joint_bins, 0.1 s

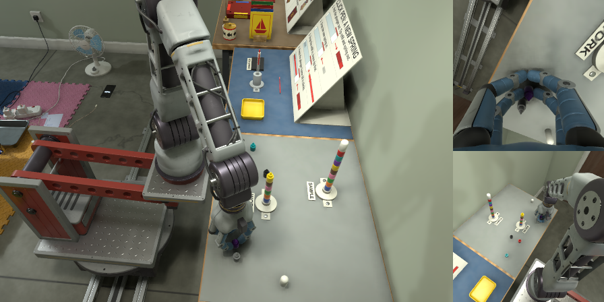R joints 58 6 128 0 47 -93, 521 -324 18, 0 0 -100, 82 58 0, 0, tips 18 -8 144, 18 6 143, -18 14 145, -18 -14 146. Torso joints 180. Camera 545 -725 771, -6 67 -74, 100 9 0

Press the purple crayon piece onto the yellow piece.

128 127 126 128 131 128 0 128 128 128 128 128 128 128 128 128 128 128 128 128
